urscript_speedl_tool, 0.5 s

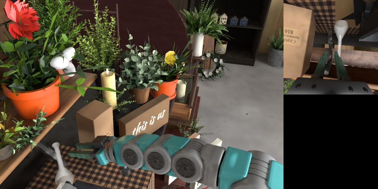R -202 567 557, -84 38 38, -41 0 -91, 25. Camera 1463, 0 54 84, 100 0 0

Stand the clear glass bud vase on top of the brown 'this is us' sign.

speedl(in_tool([-0.017, 0.054, 0.030, -0.26, 0.00, -0.11]), a=5)
rq_move(101)
